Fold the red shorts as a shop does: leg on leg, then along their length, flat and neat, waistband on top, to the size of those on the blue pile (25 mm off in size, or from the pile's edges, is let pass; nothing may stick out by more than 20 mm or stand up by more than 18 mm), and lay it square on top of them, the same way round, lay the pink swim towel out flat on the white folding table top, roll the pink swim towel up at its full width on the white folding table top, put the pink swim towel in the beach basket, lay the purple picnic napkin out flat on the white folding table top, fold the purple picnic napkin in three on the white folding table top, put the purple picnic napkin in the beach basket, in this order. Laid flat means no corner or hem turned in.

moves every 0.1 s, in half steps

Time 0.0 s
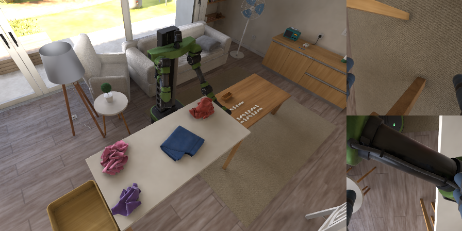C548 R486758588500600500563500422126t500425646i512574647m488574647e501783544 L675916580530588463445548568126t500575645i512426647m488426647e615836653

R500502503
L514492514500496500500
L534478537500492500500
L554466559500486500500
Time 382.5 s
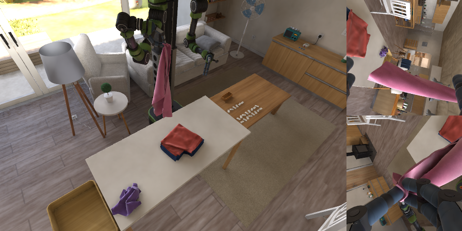C548 R494627507572569500431572500000t500491645i512506646m488506646e456676549 L585717584476522406502403477126t500575646i512426646m488426646e558729717

L507504502
hold
R496502498
hold
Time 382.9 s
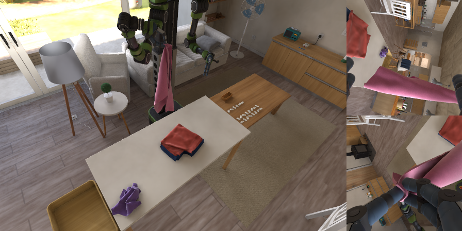C548 R495627506572570500430572501000t500491645i512506646m488506646e456676549 L586717583476522406502403477126t500575646i512426646m488426646e558729716

hold
hold
hold
hold
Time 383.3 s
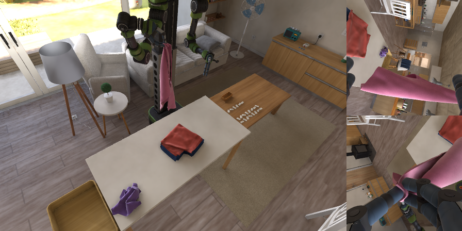C548 R495627507572570500430572500000t500491645i512506646m488506646e456676549 L586717584476522406502403477126t500575646i512426646m488426646e558729717

hold
R501502502
hold
hold
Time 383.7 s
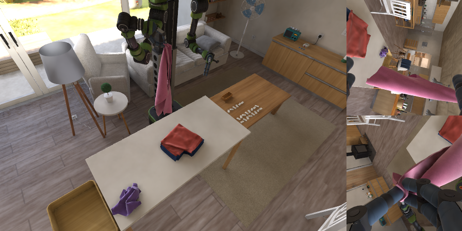C548 R495627506572570500430572501000t500491645i512506646m488506646e456676549 L586717583476522406502403477126t500575646i512426646m488426646e558729716

hold
hold
hold
hold
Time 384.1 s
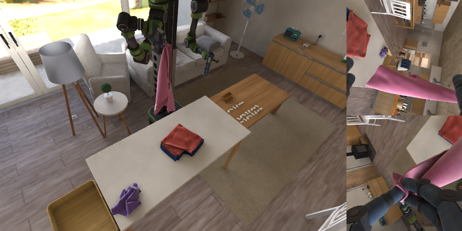C548 R495627506572570500430572501000t500491645i512506646m488506646e456676549 L586717584476522406502403477126t500575646i512426646m488426646e558729717

hold
hold
hold
hold
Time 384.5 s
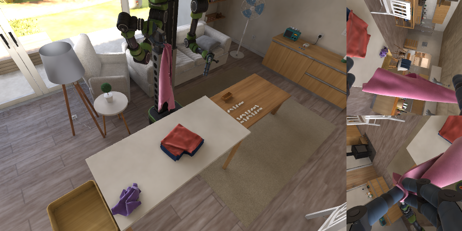C548 R495627506572570500430572501000t500491645i512506646m488506646e456676549 L586717583476522406502403477126t500575646i512426646m488426646e558729717

hold
hold
hold
hold
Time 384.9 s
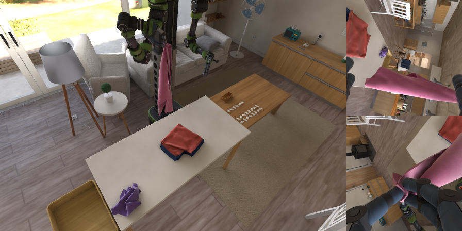C548 R495627506572570500430572501000t500491645i512506646m488506646e456676549 L586717584476522406502403477126t500575646i512426646m488426646e558729717

hold
hold
hold
hold
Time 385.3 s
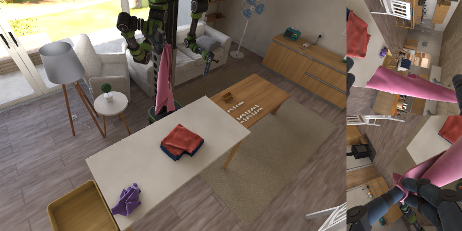C548 R495627506572570500430572501000t500491645i512506646m488506646e456676549 L586717584476522406502403477126t500575646i512426646m488426646e558729717

hold
hold
hold
hold
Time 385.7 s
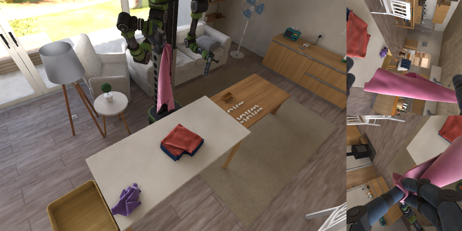C548 R495627506572570500430572501000t500491645i512506646m488506646e456676549 L586717584476522406502403477126t500575646i512426646m488426646e558729717

hold
hold
hold
R515500516492496496500 L511498507
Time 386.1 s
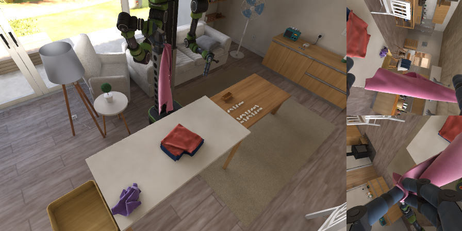C548 R495627506572570500430572500000t500491645i512506646m488506646e456676549 L586717584476522406502403477126t500575646i512426646m488426646e558729717

R531500526482490494500 L522492508497498500500
R544500534474486490500 L531488511
R551500536471484490500 L534488514496498501500
R551500536471484490500 L534488514
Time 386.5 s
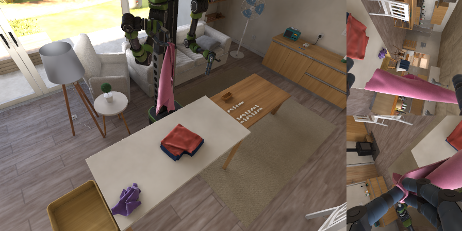C548 R502627510575566496434574486000t500491645i512506646m488506646e459680550 L591715585476521405502402478126t500575646i512426646m488426646e558729715

R551502536473484488500 L532486515496498501500
R548502536473484488500 L531486514
R548502536473484488500 L531488514496498498500
R550500537471484490500 L532488515496498498500
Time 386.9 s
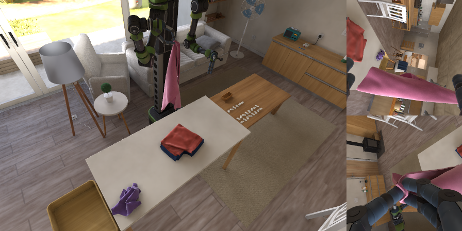C548 R510627515579560493441574469000t500491645i512506646m488506646e463684552 L596713586477519404502402480126t500575646i512426646m488426646e558729713

R551500536471486490500 L532490518
R551500536473486488500 L532488518497498500500
R553502535473484488500 L530488519497498500500
R550502534473484488500 L532488518497498500500
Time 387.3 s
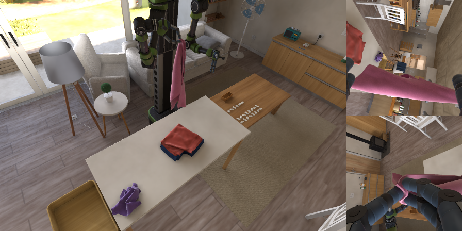C548 R519627520584554490448571453000t500491645i512506646m488505646e468689554 L601711589478517404502402482126t500575646i512426646m488426646e558729712

R550500534471484490500 L532490518497498500500
R550500534471484490500 L532490518
R551500536471484490500 L530492519499498498500
R551502536473484488500 L529492520499498498500
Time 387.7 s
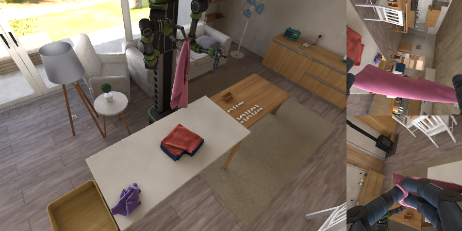C548 R527627525587547490457565438000t500491645i512506646m488505646e473692555 L606709591479517404502402483126t500575646i512426646m488426646e558730710

R551502536473484488500 L529492520498498497500
R550500534473484488500 L530490522
R550500534471484490500 L530490522499498498500
R550502534471484490500 L530490522499498498500
